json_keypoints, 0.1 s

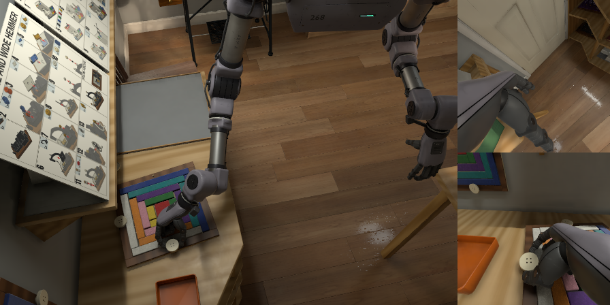R 454 -481 836, 56 2 -83, -2 -100 -4, 24, tips 15 19 125, 23 72 126, 5 45 64, -12 43 56, -28 40 52. L 224 299 915, -38 0 -92, -92 -1 38, 96, tips 15 12 123, 26 -105 124, 5 -106 125, -16 -106 122, -40 -102 103. Base. Camera 842 -285 1881, -57 -1 -82, 2 100 -3
{"right": {"points": [386.4, -483.5, 935.4, 454.3, -458.6, 837.2, 453.4, -502.8, 835.3], "thumb": [14.8, 18.9, 124.6], "index": [22.7, 71.6, 125.8], "middle": [5.0, 44.5, 63.6], "ring": [-11.7, 42.6, 56.3], "little": [-27.6, 39.7, 51.5]}, "left": {"points": [269.7, 299.6, 1026.2, 170.0, 298.6, 937.8, 277.0, 299.8, 893.2], "thumb": [15.0, 12.0, 123.1], "index": [25.9, -105.4, 124.4], "middle": [5.0, -106.2, 125.3], "ring": [-16.1, -106.3, 121.7], "little": [-39.7, -102.0, 103.2]}, "base": [0.0, 0.0, 0.000]}

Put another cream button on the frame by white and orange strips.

{"right": {"points": [386.4, -483.5, 935.5, 454.4, -455.5, 837.3, 453.3, -505.9, 835.2], "thumb": [14.8, 13.9, 124.6], "index": [23.7, 77.6, 125.8], "middle": [5.0, 43.5, 66.6], "ring": [-11.7, 41.6, 59.3], "little": [-27.6, 38.7, 53.5]}, "base": [0.0, -0.2, 0.000]}
